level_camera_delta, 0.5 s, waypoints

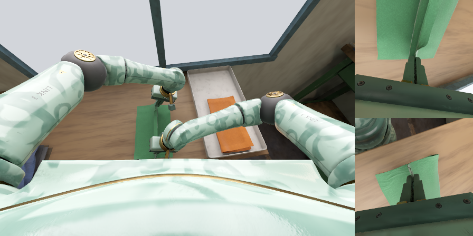R -90 579 121, -44 90 -6, -89 -44 -6, 3. L -103 578 361, -44 90 2, -89 -44 -7, 2. Base. Head 0 64. Camera 1426, 0 90 44, 100 0 0

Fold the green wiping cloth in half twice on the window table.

R521525501501501511499 L520525502498500511499 B500500500
